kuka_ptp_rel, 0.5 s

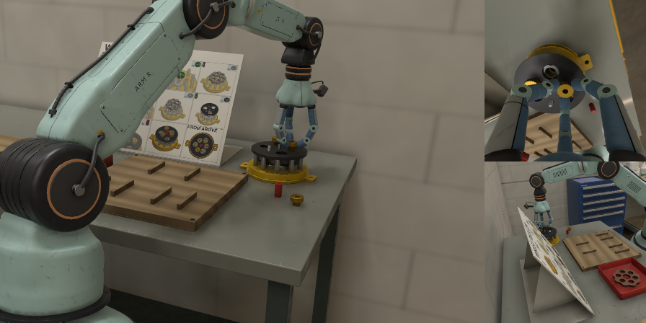R joints 40 37 58 8 76 129, 469 -392 88, 0 0 -100, -99 -16 0, 22, tips 0 -19 146, 17 10 146, -17 9 146. Torso joints 154. Base. Camera -703 -244 409, 95 -3 -31, -1 -100 6

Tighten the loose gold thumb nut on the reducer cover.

PTP_REL {A1 0.01, A2 0.26, A3 -0.32, A4 0.05, A5 0.21, A6 32.86}
GRIP(31.2)
SET_thumb({thumb_x 0.0, thumb_y -16.0, thumb_z 5.4})
SET_index({index_x 18.4, index_y 10.1, index_z 8.2})
SET_middle({middle_x -17.1, middle_y 12.0, middle_z 8.6})
